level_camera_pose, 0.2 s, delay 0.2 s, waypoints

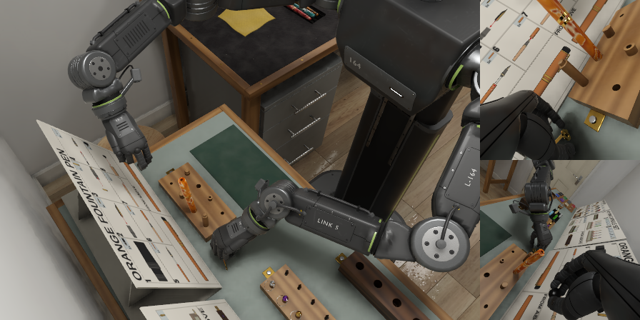R -203 722 518, 0 100 0, 58 0 -82, 8, tips 12 30 104, 19 51 105, 5 51 105, -8 36 47, -18 35 43. L -27 903 394, -8 99 -13, 95 11 27, 13, tips 12 -21 104, 13 -57 105, 5 -37 62, -9 -34 55, -18 -33 50. Base. Camera 917, 0 81 58, 100 0 0
R449681379500600500558500418008t500500500i500500500m500500500r500500500l500500500 L493726348492599487595511527013t500500500i500500500m500500500r500500500l500500500 B500500500

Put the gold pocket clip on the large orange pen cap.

R449681379499600500558501418000t501510497i500496499m501495498l500499501 L493727348496600493595506530014t506501502m500500499
